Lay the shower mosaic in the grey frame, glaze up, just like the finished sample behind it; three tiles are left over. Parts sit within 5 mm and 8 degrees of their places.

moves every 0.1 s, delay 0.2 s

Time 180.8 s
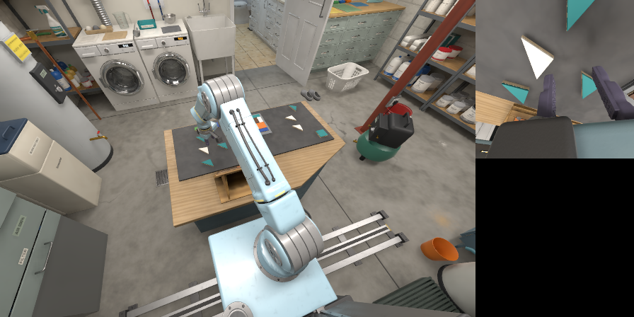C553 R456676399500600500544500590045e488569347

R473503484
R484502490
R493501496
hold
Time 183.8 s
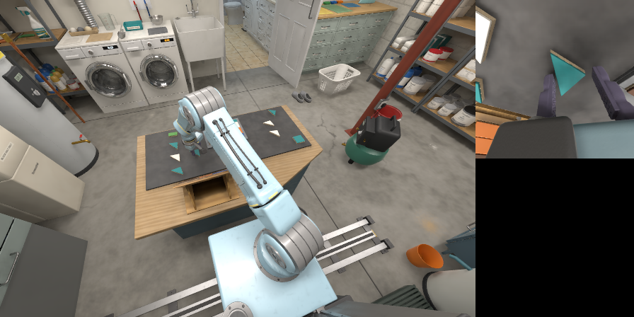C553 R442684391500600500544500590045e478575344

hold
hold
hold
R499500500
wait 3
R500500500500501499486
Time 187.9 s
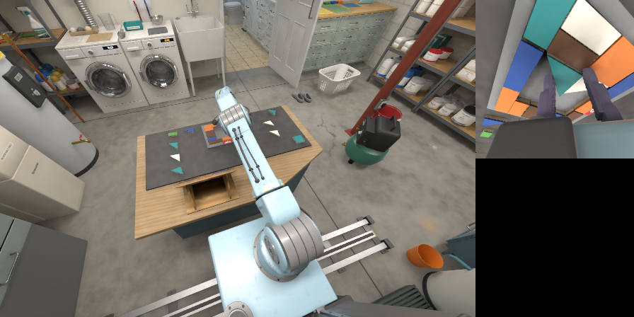C553 R484681442500600500590500456034e498603365

hold
R500500500500500499515
R500500500500500499511
hold
hold
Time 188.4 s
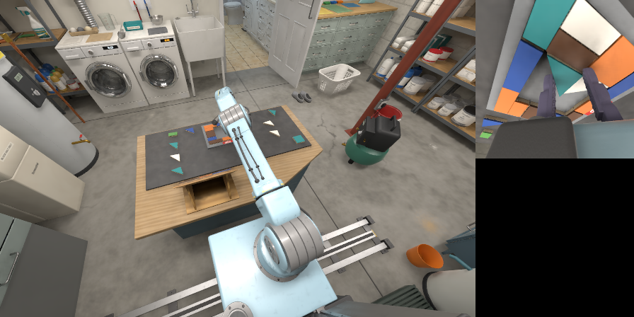C553 R484681442501600500590499456041e498603365

hold
R499500501
R498498501
R499493501
R501487500500499500500
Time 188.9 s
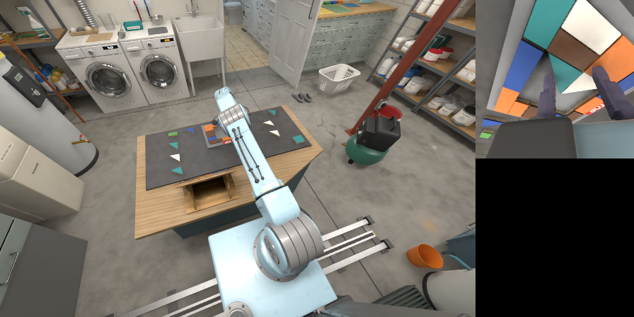C553 R483681442501600500590499456045e498604366

R512488497500493500500
R524492495499486500500
R538493493500479501500
R547495491500473500500
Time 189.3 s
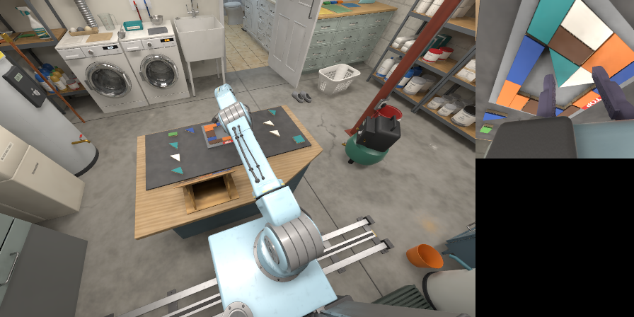C553 R487677441501600500593499463045e500597365

R553496489500469500500
R556499489499468500500
R556500489500468500500
R557501489500467500500
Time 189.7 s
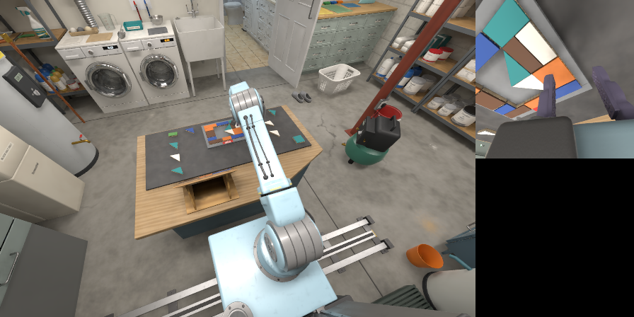C553 R508675437500600500600500504045e513584365

R556503489500467499500
R556504490500468499500
R552505490500470500500
R548504491500473500500
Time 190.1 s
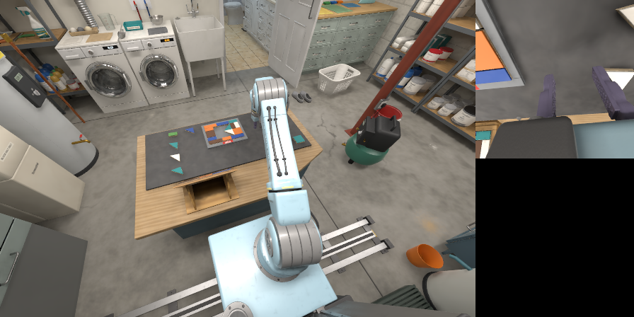C553 R533676433501600500586499552045e532577365

R538504493500479500500
R526504495500485500500
R514503497499492500500
hold
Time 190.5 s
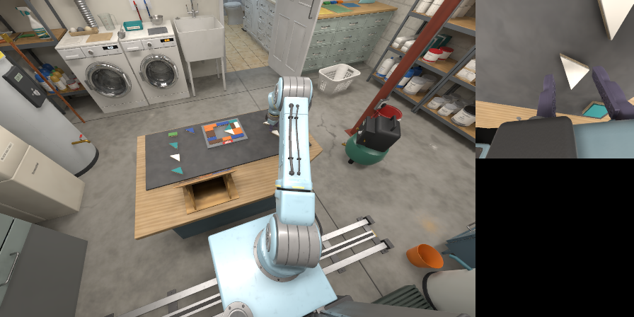C553 R551678429500600500561499579045e545577364

R500500500500500500500
hold
R500500500
R501506500
R502511500
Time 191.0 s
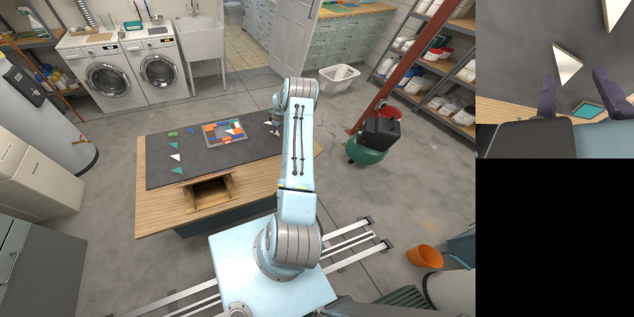C553 R554678429500600500557500582045e546577364

R502512501
R501510501501500500500
R500507500
hold
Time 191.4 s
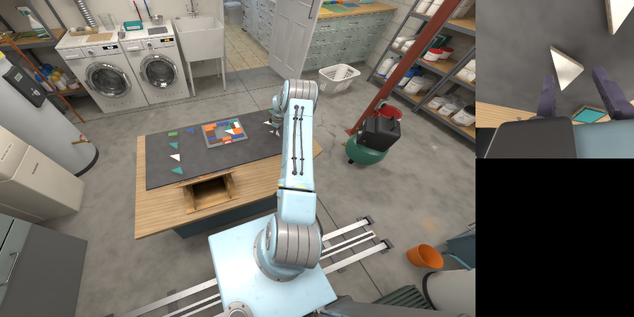C553 R554683429500600500558500582045e547580365

hold
hold
R500499500500500500486
hold
R500500500
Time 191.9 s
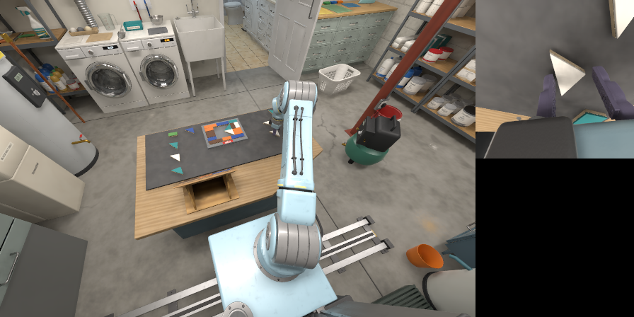C553 R554684429500600501558499582045e547580365

hold
R500501500500500500493
hold
hold
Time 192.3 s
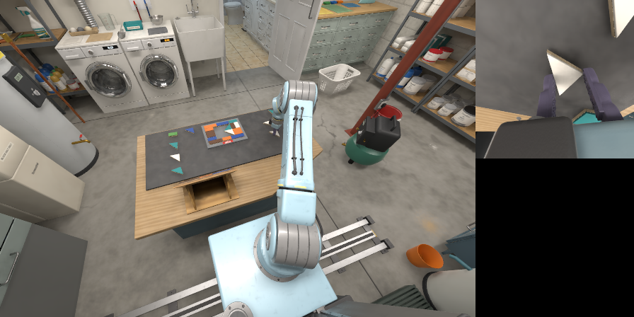C553 R554683429500600501558499582035e547580365

hold
R500496500
R500488500
R493483501500496500500
R481487503500488500500
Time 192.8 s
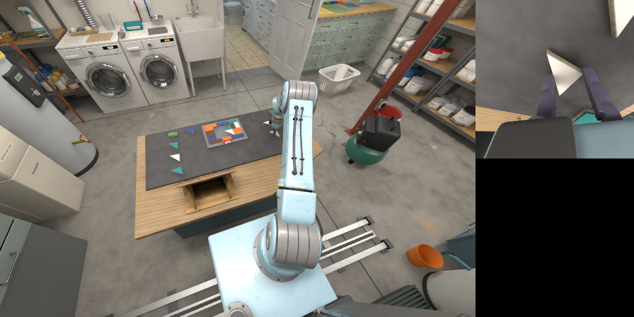C553 R554682429500600501558499582034e547578364

R468491506500478500500
R457493508500470500500
R449494509500465500500
R444496510500462500500
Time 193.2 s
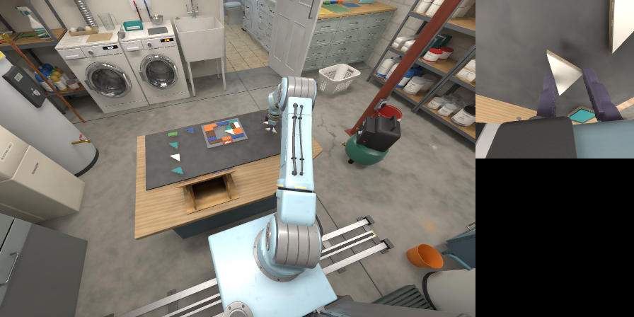C553 R544677431500600501536499593034e542577364

R443497511500461500500
R442498511500460500500
R442501510500460500500
R442502510500460500500
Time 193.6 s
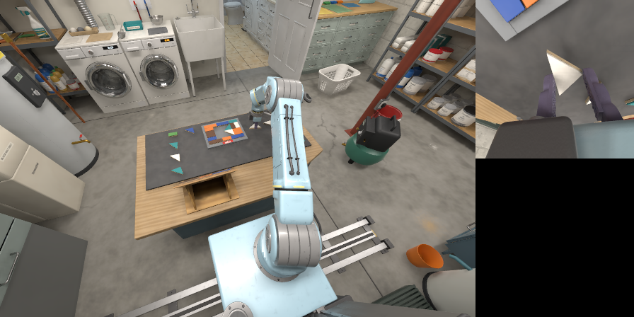C553 R520675435500600501479499598034e531581367

R444502510500462500500
R449503510500465500500
R457503508500470500500
R467503506500477500500
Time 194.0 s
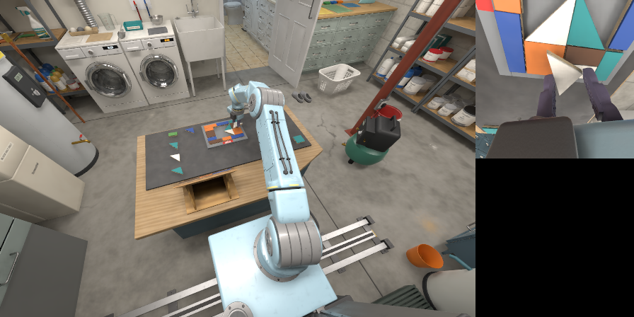C553 R495676439500600500428500569034e519593369

R480502504500485500500
R492502501
hold
R500500500
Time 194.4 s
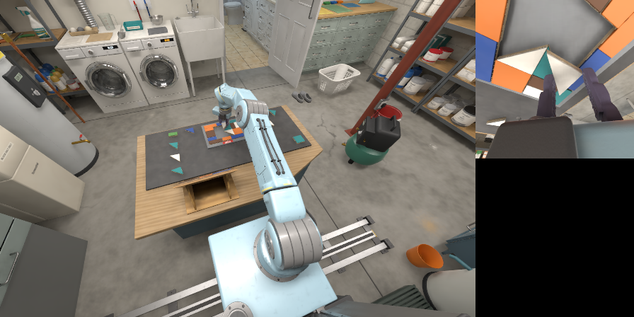C553 R483677442500600500410500544034e512600369

hold
hold
R500503501
R500506501
R499509501
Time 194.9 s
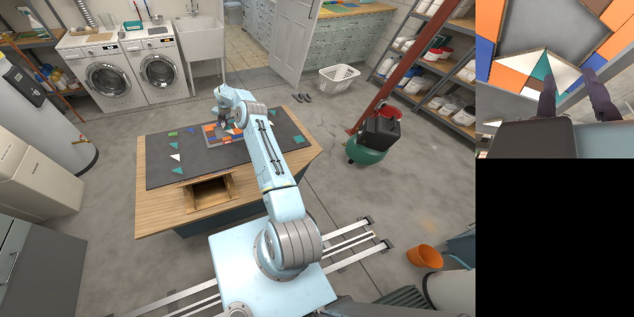C553 R483677442500600500410500545034e512601369

R500508501
R501506501
R503503501
R502501501
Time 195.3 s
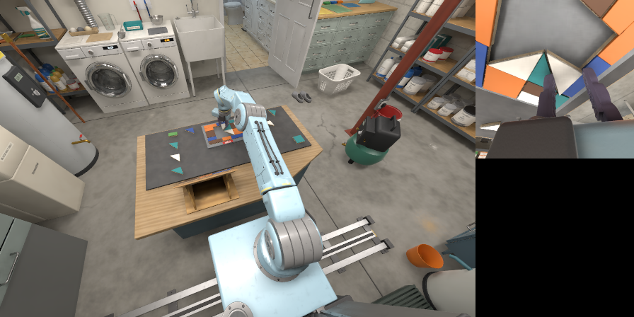C553 R483681442500600500410500545034e511604370

hold
hold
hold
R500500500500500501514
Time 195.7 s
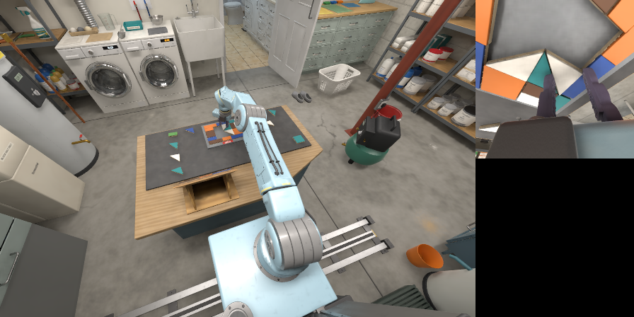C553 R483681442500600500410500545034e512604370

R500500500500500501511
hold
hold
hold
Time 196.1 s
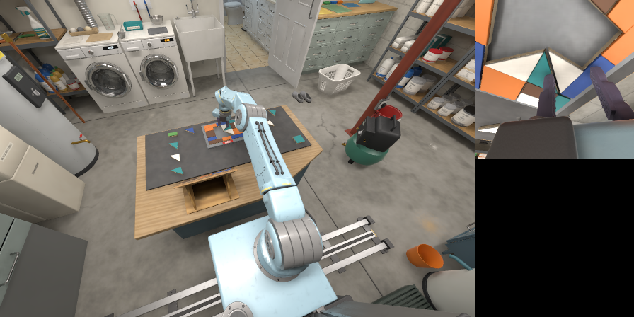C553 R483681442499600500410499545045e512604370

R501500499
R502498499
R502492499
R499488498500501500500
R490488494500507500500
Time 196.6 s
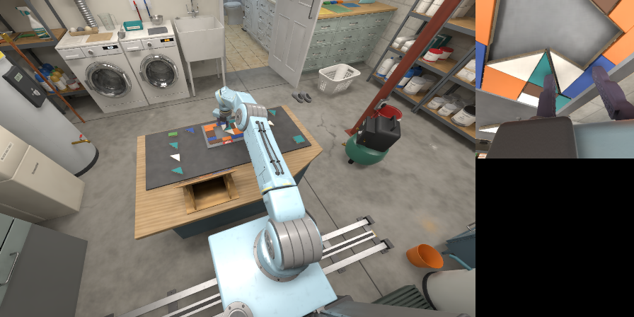C553 R484680442499600500410499545045e513602370

R479492489500515500500
R466495483500522501500
R458495479501528501500
R454497475500531501500
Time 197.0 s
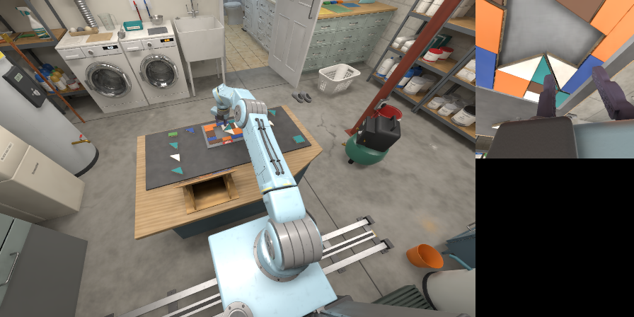C553 R477676438499600500419499558045e508596367

R451498474500533501500
R450500474500533501500
R450500475500533502500
R450502474500534502500
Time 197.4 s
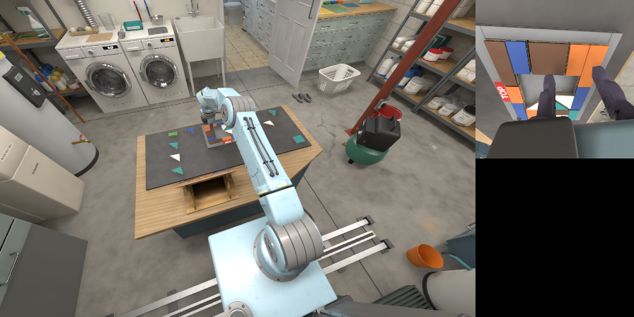C553 R456675428498600502455498589045e495591361

R451503475500534502500
R449503474500534502500
R450504474499533502500
R453505475499531502500
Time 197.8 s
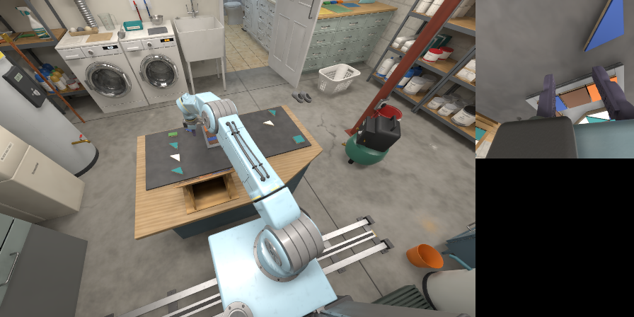C553 R434676416496600503505497600045e480592354

R458505478499528502500
R466504483499523502500
R476503488500516501500
R489502494500508501500
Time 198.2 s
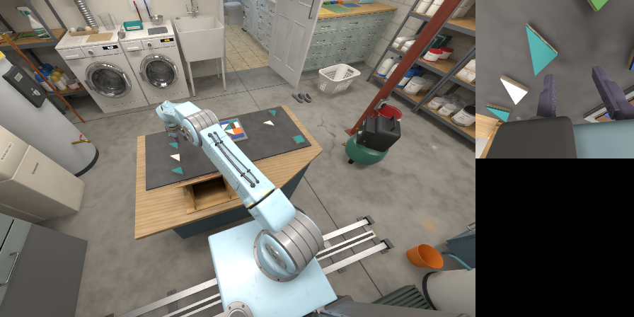C553 R415678406494600504548499588045e468599347

R496501498
hold
hold
R500506500
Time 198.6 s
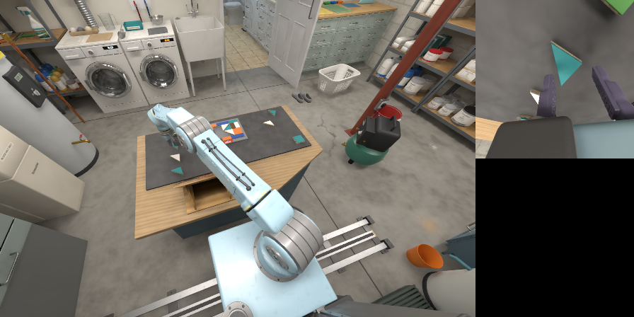C553 R410678404494600504557500582045e466601345

R499512501500499499500
R499513501
R499510501
R500506500
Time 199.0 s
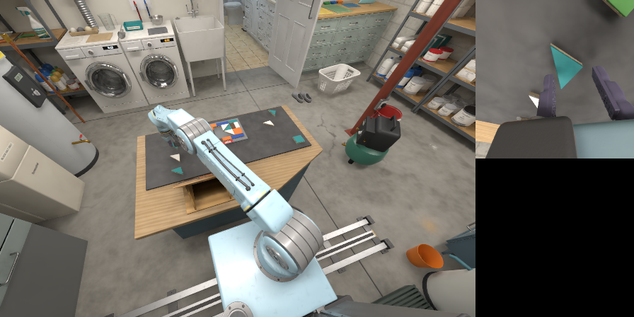C553 R410682404495600504556500583045e466605345

hold
hold
hold
R500500501500500500486
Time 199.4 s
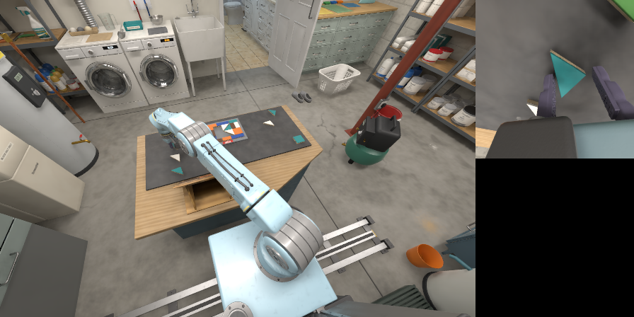C553 R410684404495600504556500583045e466606346

hold
R500500500
hold
R500500499500500500493
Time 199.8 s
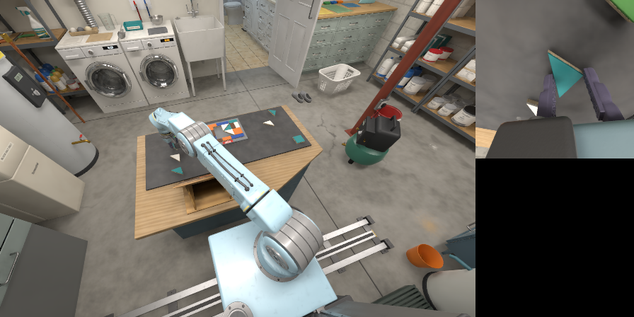C553 R410684404495600504556499583035e466606346

R500500500
R500499500
R501491500
R503484500
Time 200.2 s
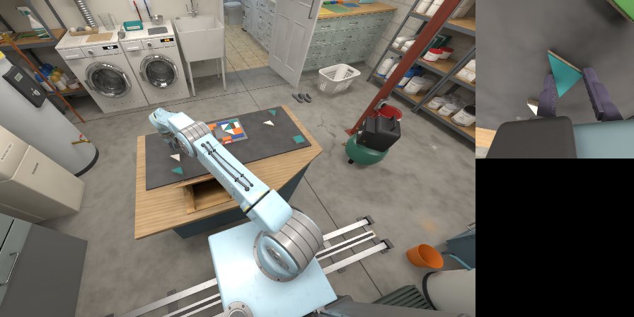C553 R410684404495600504556500583034e466606346

R511485505
R521490512500499500500
R533492519500498500500
R541493523500497500500
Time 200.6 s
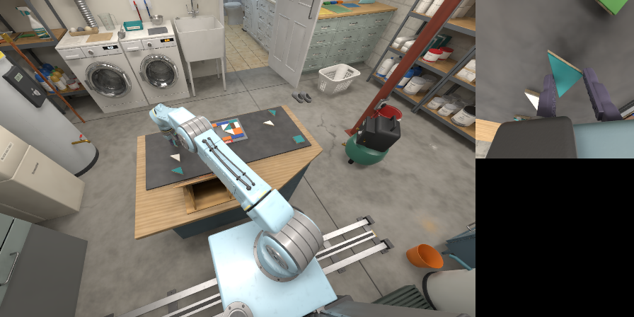C553 R415678406495600504556499583034e469599347

R546495525500497500500
R549496527500497500500
R549497527500497500500
R550499527500497500500
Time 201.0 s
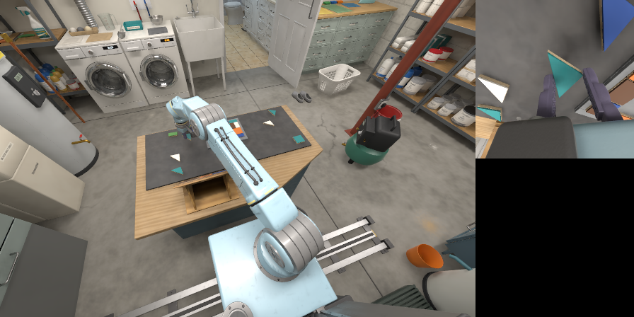C553 R434676417494600504552499585034e481592354

R549501526500497500500
R548501527500497500500
R546502526500497500500
R541504523500497500500
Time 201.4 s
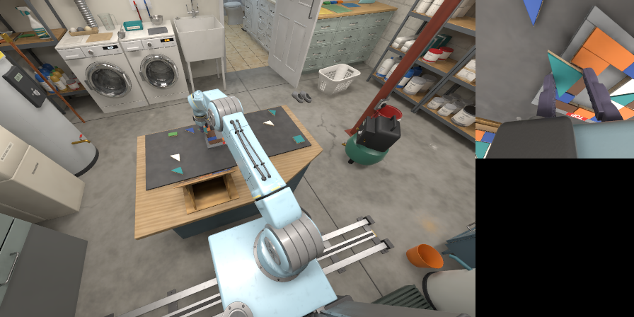C553 R456676429494600504548500588034e494591361

R533503518
R523502513500499500500
R512501507
R503501502
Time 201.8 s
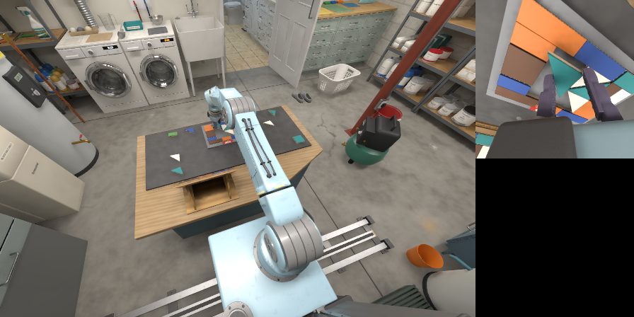C553 R471677438494600503545500589034e502595365

hold
hold
R499503500500499500500
R498506500
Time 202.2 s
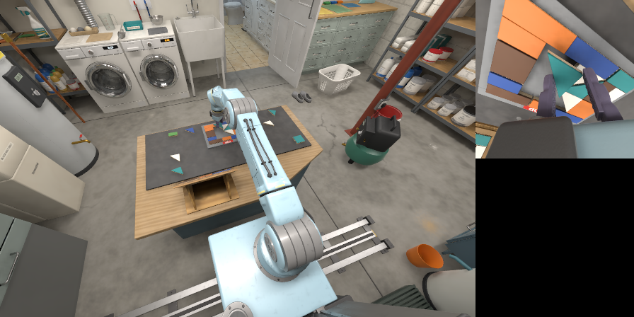C553 R471677438494600503545500589034e503595366

R498508500500499500500
R499508500
R500506500
R500503500
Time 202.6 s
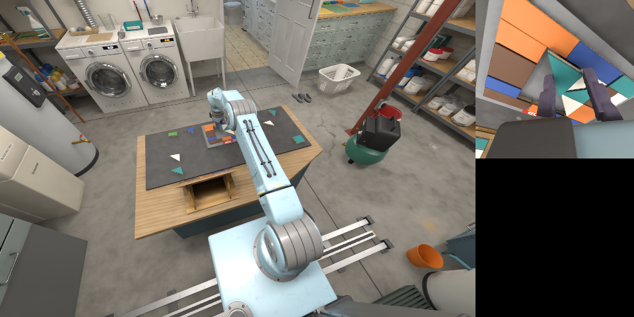C553 R471680438494600503544500590034e502598366

hold
hold
R500500500500500500515
R500500500500500500511
hold
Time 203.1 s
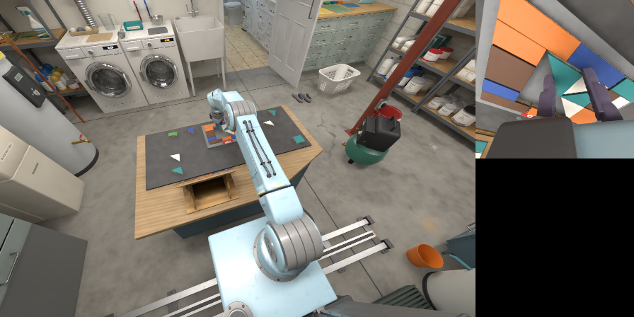C553 R471681438494600503544500590035e502598366

hold
R500500499
R499500498
R499495498
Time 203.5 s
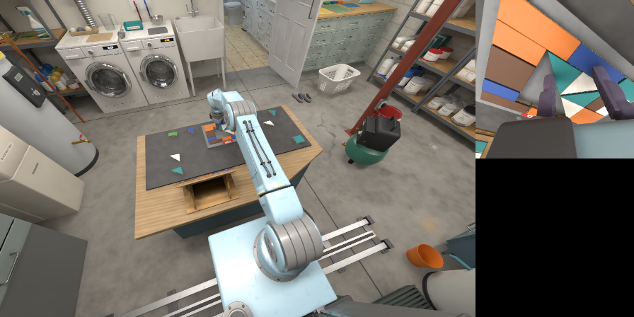C553 R471681438494600503544500590045e502598366

R500489499
R496487494
R487490485500501499500
R476493475
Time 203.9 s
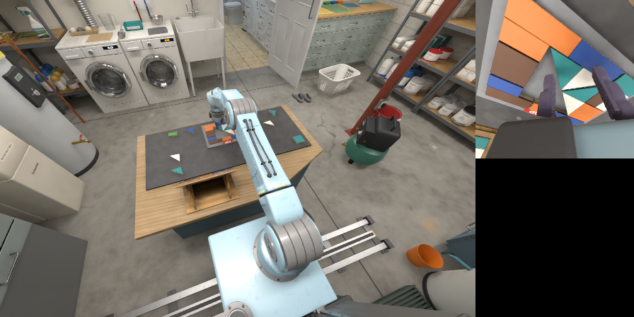C553 R470677436494600503544500590045e502594365

R467495467499501499500
R462497461499502498500
R458498458499502498500
R457499456
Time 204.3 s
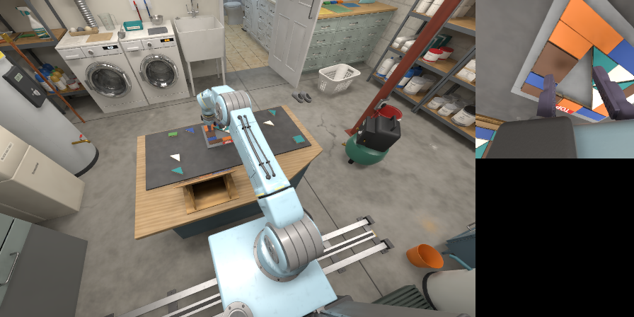C553 R457675423496600503546500589045e494584358

R457501456499502499500
R457503456499502498500
R457504457499501498500
R459505458499501499500
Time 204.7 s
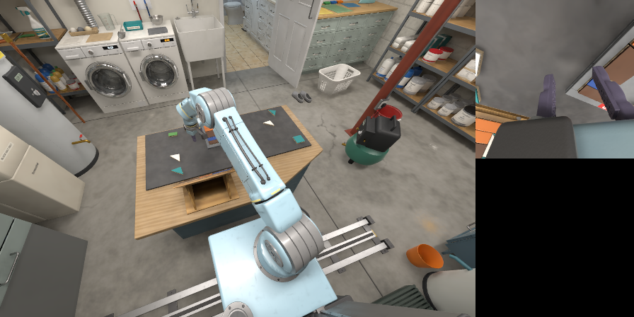C553 R438675403498600502548499588045e481579349

R462506460499502499500
R468505467
R475504475499501499500
R485503485
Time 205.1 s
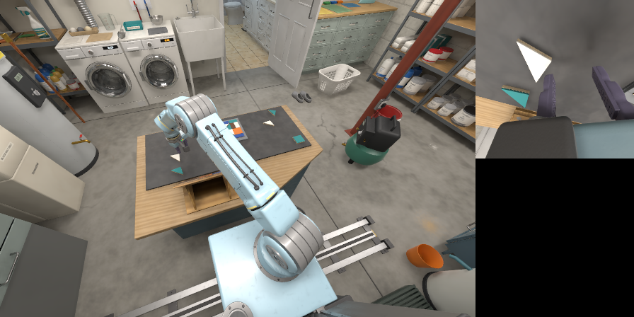C553 R421678386500600501550500587045e470579340

R493502494
hold
hold
hold
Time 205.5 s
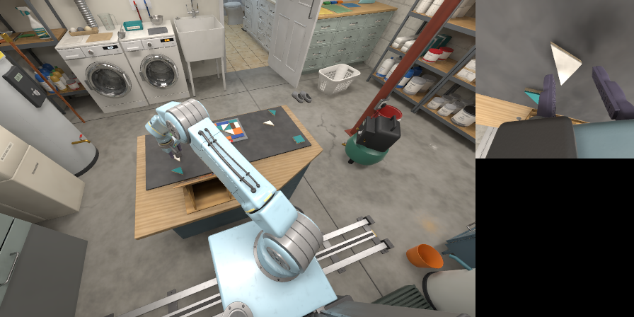C553 R417678382500600500551500586045e467580337

R500506500
R500512500
R500513501
R500510501
R500506500
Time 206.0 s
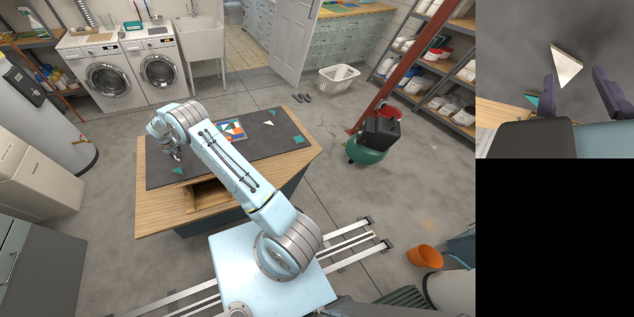C553 R417682382500600500550500586045e466582338

hold
hold
R500500500
R500500500500500500486
hold
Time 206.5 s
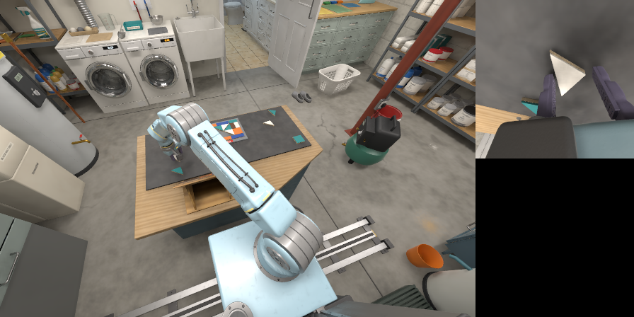C553 R417684382500600500551500586045e466583338

hold
hold
R500500500500499500493
hold
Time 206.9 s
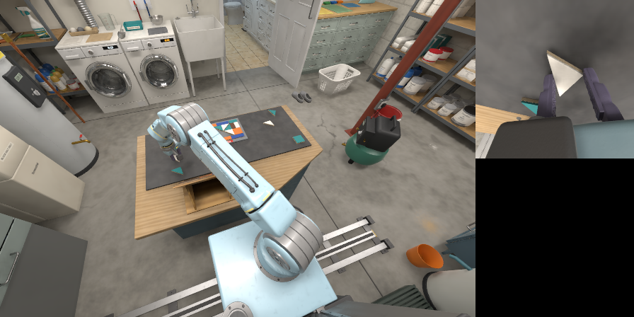C553 R417684382500600500551500586035e466583338

R500499500
R500491500
R501484501500502500500
R506486505500509500500
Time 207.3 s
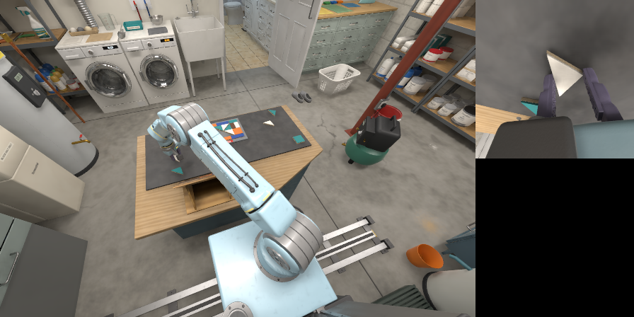C553 R417683382500600500550500587034e466582338

R511492511500518500500e502494498
R517494517500527500500
R521494521500534500500
R524496524500539500500
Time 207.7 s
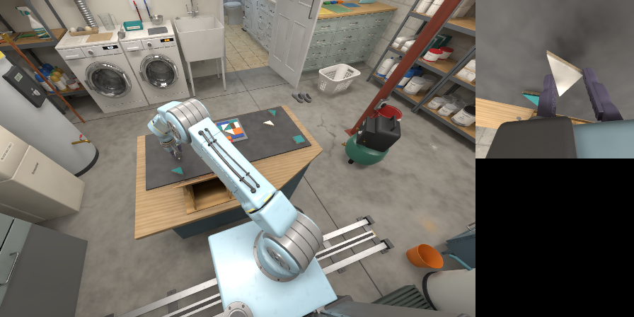C553 R420678386500600500566500575034e468579338

R525497525500540500500
R525497525500540500500
R526497526500541500500
R526498525500541500500
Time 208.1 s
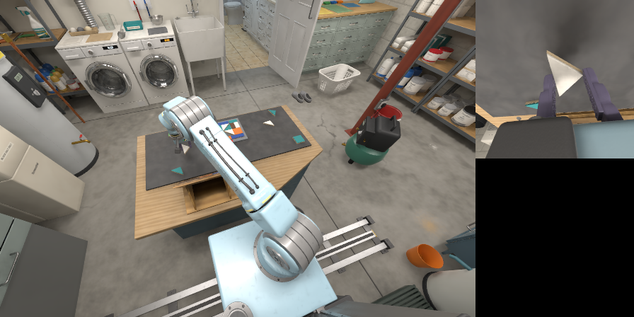C553 R431676396500600500597500526034e470579340

R525498525500541500500
R525499526500541500500
R525500526500541500500
R525501525500541500500
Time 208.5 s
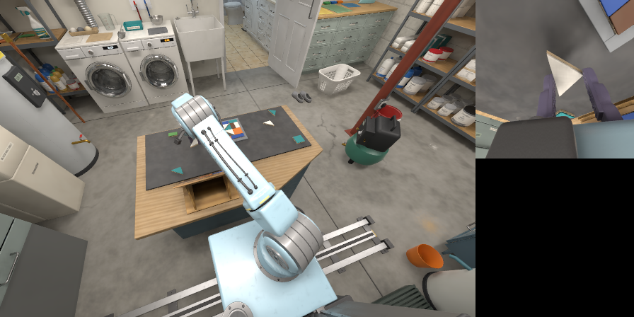C553 R442675408500600500593500463034e473583344

R525500525500541500500
R526501526500542500500
R526501526501541500500
R526502525501541500500
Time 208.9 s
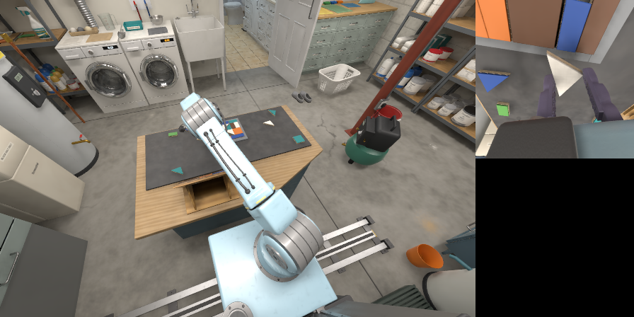C553 R453675419500600500553500415034e476589349

R525502525500541501500
R524502524500539501500
R522502522500534500500
R517502517500527500500
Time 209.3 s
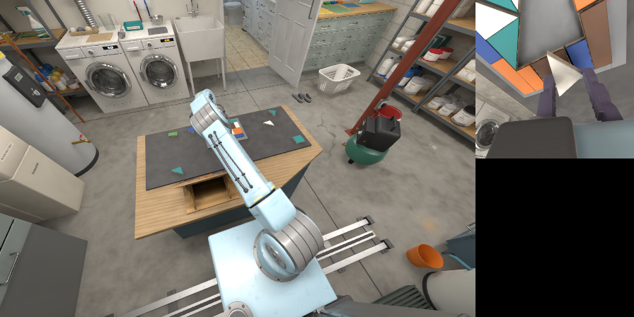C553 R465676430500600500492500400034e481597355

R512502512501519500500
R506501506501510500500
hold
hold
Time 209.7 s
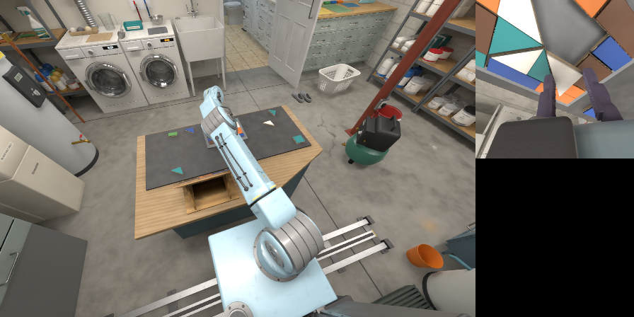C553 R471677437500600501457501410034e485602359

R500500499500500500500
hold
hold
R499502501499500500500
